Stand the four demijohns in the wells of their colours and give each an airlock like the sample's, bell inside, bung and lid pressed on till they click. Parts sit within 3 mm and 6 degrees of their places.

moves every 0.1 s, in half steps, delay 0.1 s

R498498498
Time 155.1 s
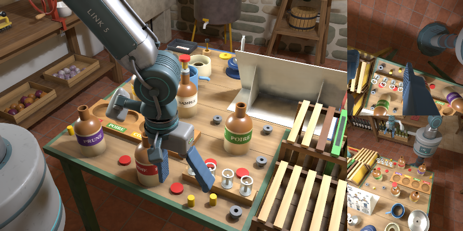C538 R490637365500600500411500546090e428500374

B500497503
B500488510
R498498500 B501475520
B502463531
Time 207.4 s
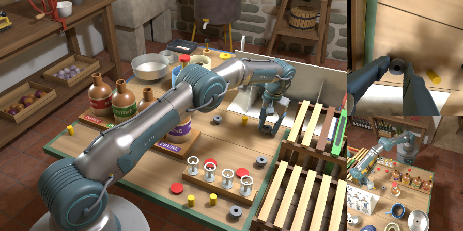C538 R580704484491599506418490556035e512615424

hold
R498496498502500500490
hold
R498494498500500500500
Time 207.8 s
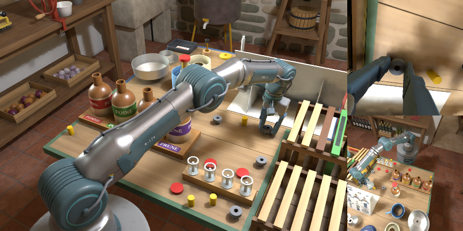C538 R581704483491599506418489556035e512616424

R496478498
R496462498
R498448496
R498448498
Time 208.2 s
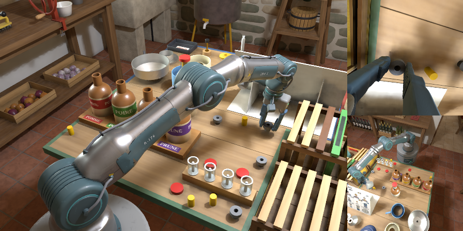C538 R581700484491599506418490556035e512614424

R498464498
hold
hold
hold
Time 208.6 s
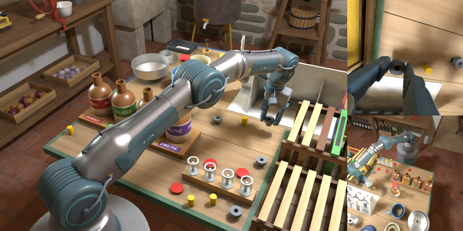C538 R581694484491599506418489556035e511612423

hold
R492478497
R484460498
R461440496
R437432495
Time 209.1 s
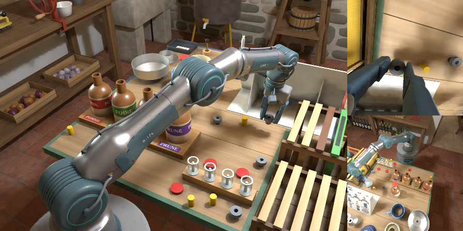C538 R580690484491599506418489556035e510608423

R421430494
R411438495
R405446496
R403450494
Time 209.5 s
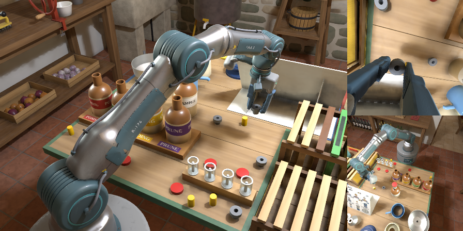C538 R564677483492599506418490556035e499587419

R403452494
R401452495
R401452495
R401452495
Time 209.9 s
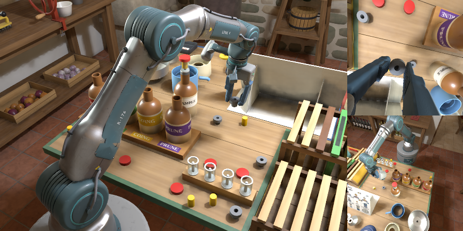C538 R543667482492599506418490556035e484571414

R403452496
R403454496
R401454495
R401454495
